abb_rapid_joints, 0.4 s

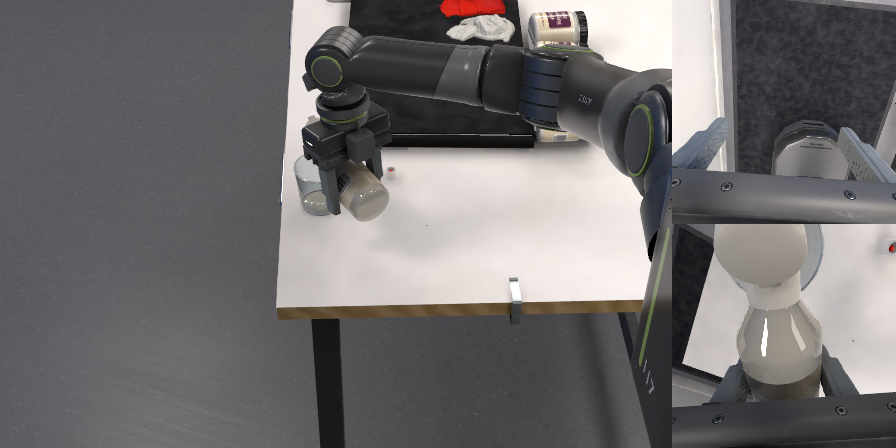R joints 8 63 64 67 -93 -144, 388 -639 79, -8 13 -99, -84 -54 0, 57. L joints 44 9 58 11 -101 6, 641 234 67, 0 0 -100, 0 -100 0, 110. Torso joints 870. Camera 377 527 1081, 2 -74 -67, -100 0 -3
T_ROB_R: MoveAbsJ [8.5,62.6,64.1,67.1,-92.7,-143.8], vmax, fine, tool0;
T_ROB_R: g_MoveTo 57.4;
T_ROB_L: MoveAbsJ [44.2,9.0,57.8,10.7,-100.9,5.8], vmax, fine, tool0;
T_ROB_L: g_MoveTo 110.0;
Set_torso [870.1];

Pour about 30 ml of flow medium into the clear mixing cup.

T_ROB_R: MoveAbsJ [9.1,62.4,63.6,66.6,-93.6,-144.1], vmax, fine, tool0;
T_ROB_R: g_MoveTo 52.5;
